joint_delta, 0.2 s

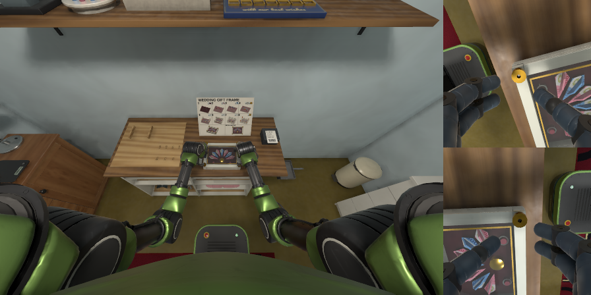R joints -14 6 90 -9 -58 -167, 568 -117 929, -4 -1 -100, -100 -5 4, 38, tips 0 -28 145, 12 27 147, -12 27 147. L joints -11 5 91 8 -59 167, 564 119 931, -5 1 -100, 93 -37 -5, 37, tips 0 28 146, 12 -27 147, -12 -26 146. Torso joints 794. Base. Head 0 57. Camera 129 0 1786, 53 0 -85, 0 -100 0

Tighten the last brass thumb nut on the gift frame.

R499500496497503505501t500500500i500500500m500500500 L501500496501504498501t500500500i500500500m500500500 B500500500
